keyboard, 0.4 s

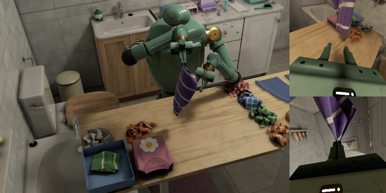R 132 770 1232, 0 28 -96, 100 0 0, 3. L 229 1042 1381, -55 47 -69, -78 0 63, 40. Base. Camera 1243, -4 62 79, 100 7 0

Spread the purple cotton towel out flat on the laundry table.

-
